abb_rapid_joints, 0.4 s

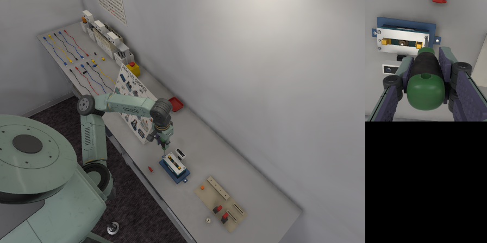R joints -61 108 58 121 57 106 110, 560 -30 230, 0 0 -100, -1 100 0, 30. Torso joints 612. Base. Camera 232 -424 1094, 45 39 -81, 68 -73 3
MoveAbsJ [-61.0,107.9,58.1,121.1,57.1,105.8,109.6], vmax, fine, tool0;
g_MoveTo 30.2;
Set_torso [612.3];
Set_base [0.0,0.0,0.0];

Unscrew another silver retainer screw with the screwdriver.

MoveAbsJ [-64.1,112.4,60.3,121.4,54.8,101.2,88.7], vmax, fine, tool0;
g_MoveTo 0.4;
Set_base [0.0,0.1,0.0];
